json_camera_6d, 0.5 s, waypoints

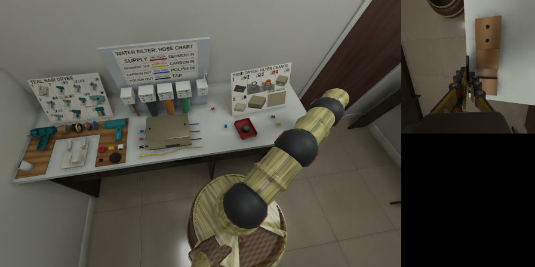R 720 0 1103, 4 71 71, -14 -69 70, 4. Head -32 59. Camera 994, 0 -51 -86
{"arm": {"position": [0.720, 0.000, 1.103], "rotation": [-0.989, 0.132, -0.071, -0.143, -0.695, 0.705], "gripper": 0.004}, "head": [-0.551, 1.028]}

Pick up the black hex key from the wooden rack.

{"arm": {"position": [0.719, -0.012, 1.102], "rotation": [-0.988, 0.132, -0.073, -0.151, -0.841, 0.520], "gripper": 0.000}, "head": [-0.551, 1.028]}
